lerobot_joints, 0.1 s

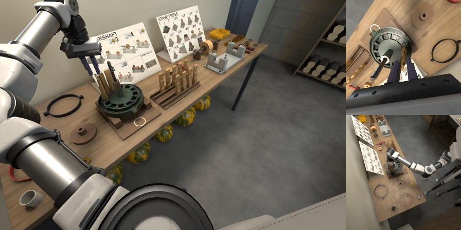R joints -49 106 81 67 79 104 160, 828 149 1082, 0 0 -100, 1 100 0, 18. Torso joints 629. Base. Camera 244 -21 1417, 63 -17 -76, -26 -96 0
{"j1.pos": -49.3, "j2.pos": 105.5, "j3.pos": 81.0, "j4.pos": 67.4, "j5.pos": 78.6, "j6.pos": 104.2, "j7.pos": 160.1, "grip.pos": 16, "t1.pos": 629.3, "forward.pos": 0.0, "left.pos": 0.0, "turn_left.pos": 0.0}

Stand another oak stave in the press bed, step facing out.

{"j1.pos": -49.2, "j2.pos": 105.7, "j3.pos": 80.9, "j4.pos": 67.1, "j5.pos": 78.5, "j6.pos": 104.5, "j7.pos": 160.2, "grip.pos": 16, "t1.pos": 629.2, "forward.pos": 0.1, "left.pos": -0.1, "turn_left.pos": 0.0}
